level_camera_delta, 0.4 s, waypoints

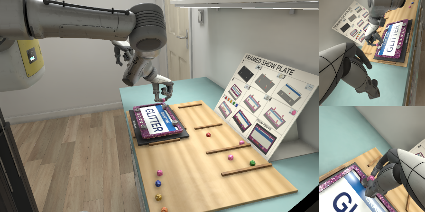R -11 425 1064, 1 100 1, 84 -1 54, 3, tips 18 39 122, 18 68 123, 7 48 68, -12 47 60. L -195 289 1235, 0 100 0, -84 0 54, 18, tips 16 -27 122, 17 -75 124, 7 -47 80, -11 -43 72. Base. Camera 500, -3 39 92, 100 7 0

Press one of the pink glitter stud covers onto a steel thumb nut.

R502505500500500500497t500506498i501494498m500499501r500500500 L500500500500500500499t500500500i499500500m500500501r500500500 B500500500
